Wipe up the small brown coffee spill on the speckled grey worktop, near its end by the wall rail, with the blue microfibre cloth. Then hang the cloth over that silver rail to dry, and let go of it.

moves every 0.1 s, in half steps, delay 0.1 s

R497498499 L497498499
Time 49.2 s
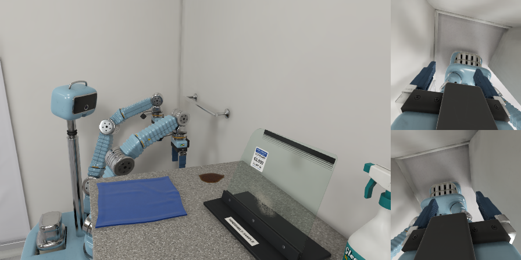C517 R487638549500600500537500407094e428619514 L450638644499600500537500407094e382621635

R498492501 L497492499
R498482501e501486502 L497482499e502486499
R500468500e500468500 L500468500e500468500
R499454498e500456500 L500454500e500456500
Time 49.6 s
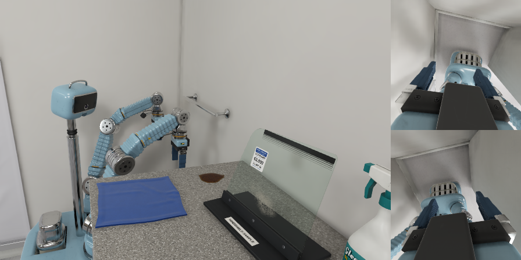C517 R487636550500600500537500407094e428619514 L450635644499600500537501407094e383620635

R499444498e504456505 L498444501e508456498
R497442499e505458509 L497442499e506456492
R497448499e501456504 L499448498e503456497
R498452501e501456502 L499452498e502456499
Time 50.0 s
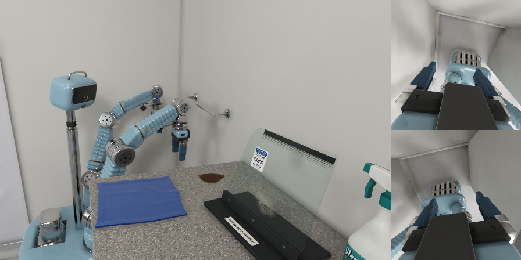C517 R487625549500600500537500407094e429609515 L450624644499600500537500407094e383610634

R500452500e501456502 L498452501e500454500
R497452499e501456502 L497450499e500454500
R497452499e500454500 L498450501e501456502
R497454499e500456500 L498454501e501456502
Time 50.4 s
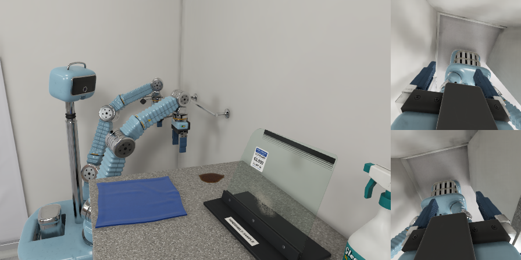C517 R487616549500600500537500407094e429600515 L450615644499600500537500407094e383601634

R500454500e500456500 L500456500e502458506
R498464501e498456492 L499466498e494458508
R497480499e498470492 L497478499e493470504
hold
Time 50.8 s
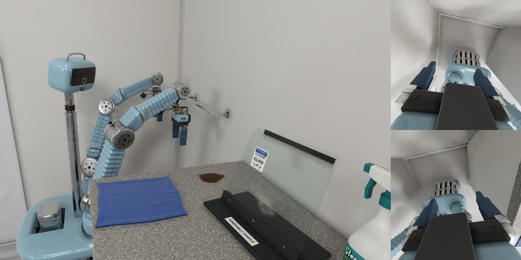C517 R487608550500600500537500407094e428590515 L450607644499600500537501407094e383591635

hold
R500496500
hold
hold
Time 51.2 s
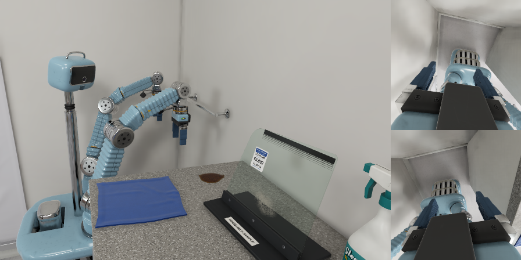C517 R487608549500600500537500407094e428589514 L450607644499600500537500407094e382590635

R499496496
R506498479502506499500
R515500449503514497500
R522502415505524496500
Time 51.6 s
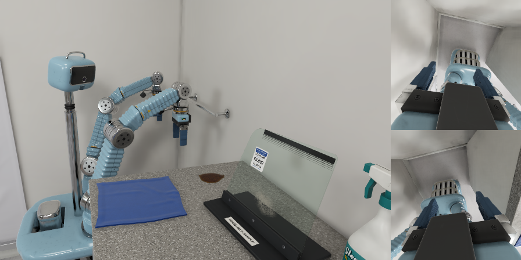C517 R488608547500600501534501406094e428589513 L450607644499600500537500407094e382590635

R525502382505532496500
R522504356504538492500
R511504336503544489500
R492502330502548487500e449510416
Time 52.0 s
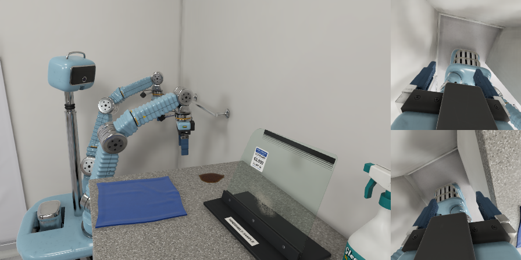C517 R493610521505600504511503401094e425589501 L450607644499600500537500407094e382590635

R475498327499550485500e434510427 L498498501
R457492325494552483500e417508441
R440488343492548484500e412506457
R439488379491542486500e423504477
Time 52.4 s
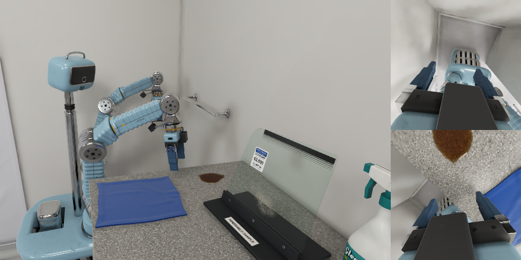C517 R489610490515599501481503402094e412591485 L450607644499600500537501407094e382590635

R443486405490536489500e433504488
R452486431491526490500e448502496
R467490458494516494500e466502500
R481494481497508497500
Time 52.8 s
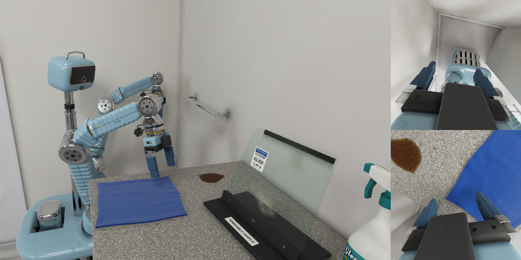C517 R477608468523597489455501411094e397592482 L450607644499600500537501407094e382590635

R492496494
hold
R498496501
R498496501500500500466
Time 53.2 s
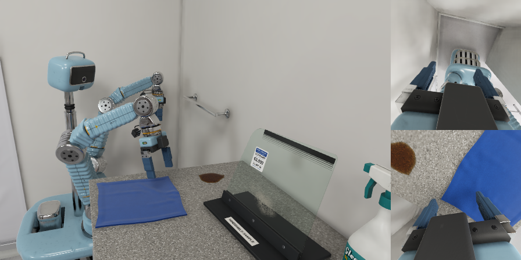C517 R476608466523596488453500412094e395592482 L450607644499600500537501407094e383590635

R499500503
R499502503
R497510503
R492518502
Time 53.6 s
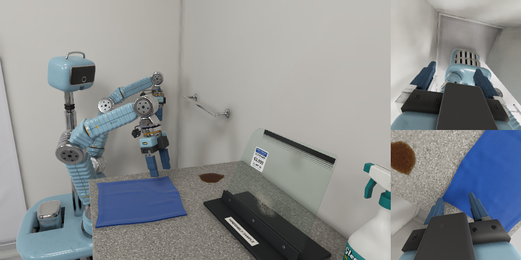C517 R476608467523596488453500412060e395592482 L450607644499600500537501407094e382590635

R492522502500498500500
R494522502
R497524503
R496522501
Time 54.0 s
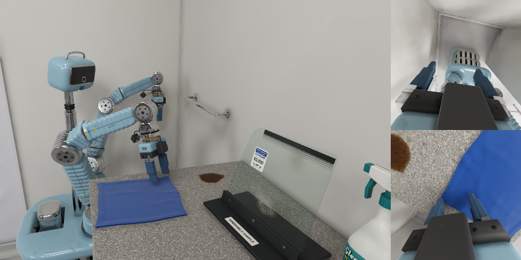C517 R475614467523597488454500411060e392593481 L450607644499600500537501407094e382590635

R498516501
R498510501
R498506501
R500506500500500500490
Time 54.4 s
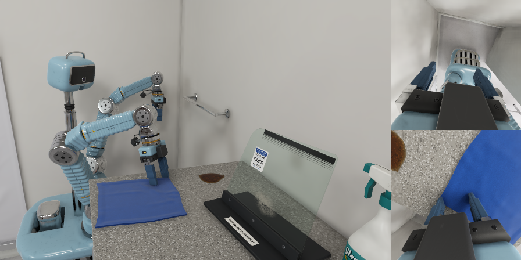C517 R475616467523596488454500411060e390594481 L450607644499600500537500407094e382590635

R497506499
R497508497502500499490
R496506495502500499490
R496506495503500501490
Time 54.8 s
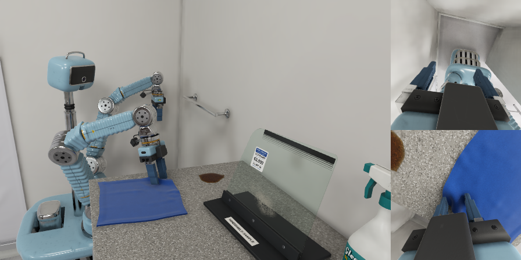C517 R474616467523596487454499411041e390594481 L450607644499600500537500407094e382590635

R496506493503500501490
R496506495502500499490
R496506495502500499490
R496504495502500499490
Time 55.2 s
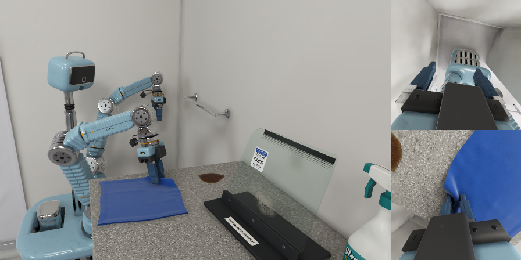C517 R474616466523596487454499411021e389594481 L450607644499600500537500407094e382590635

R496506495502500499490
R496506495502500499494
R496506493502500499495
hold
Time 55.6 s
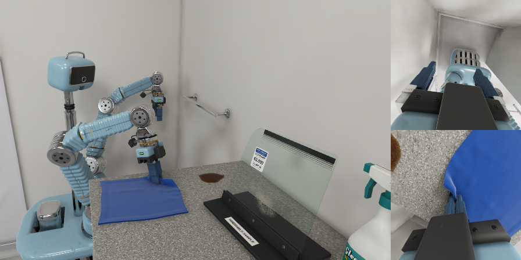C517 R473616465523596488455500411005e389594480 L450607644499600500537500407094e383590635

R498504492
hold
R499506496500500500490
hold
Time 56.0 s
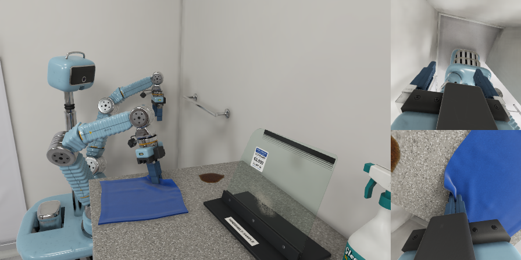C517 R473616464524596488455500411005e389594480 L450607644499600500537500407094e382590635

hold
R503504497
R509500497
R523498501
